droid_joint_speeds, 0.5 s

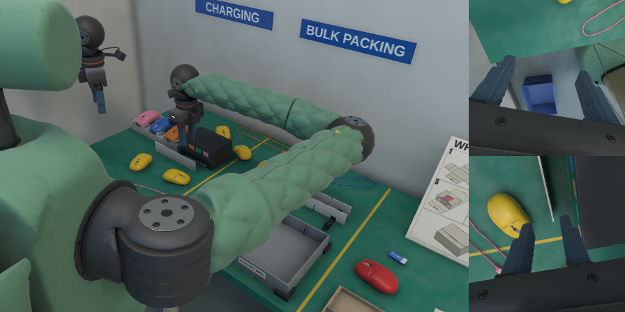R joints 86 27 -85 110 -93 94 -170, 680 36 115, 0 0 -100, 95 -31 0, 30. L joints 85 62 -67 130 100 -106 27, 568 267 245, 0 0 -100, -68 -73 0, 70. Torso joints 580. Base. Camera -251 -452 750, 79 27 -55, 35 -93 4

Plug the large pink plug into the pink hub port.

[-0.08, 0.02, -0.06, 0.00, -0.11, -0.08, -0.03, 0.85, 0.00, 0.00, 0.00, 0.00, 0.00, 0.00, 0.00, 0.36, 0.000, 0.000, 0.000, 0.000]
